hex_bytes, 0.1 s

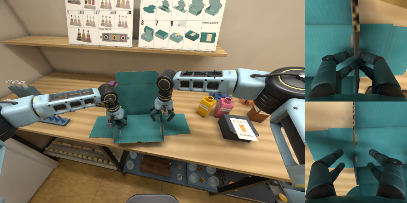R 46 426 339, -5 100 0, -100 -5 -3, 57, tips 19 -36 131, 19 37 131, -19 37 131, -19 -37 131. L -186 483 332, -1 100 2, -100 -1 -4, 0, tips 19 1 126, 19 -8 127, -19 -4 128, -19 9 128. Base. Head 0 43. Camera 497, 0 68 73, 100 0 0

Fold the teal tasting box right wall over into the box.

7F776278774480A7F37B5800800800800800800800800800800800800800800800800800800FFF80082981F8007CD8408007D584780082A846800800800800800
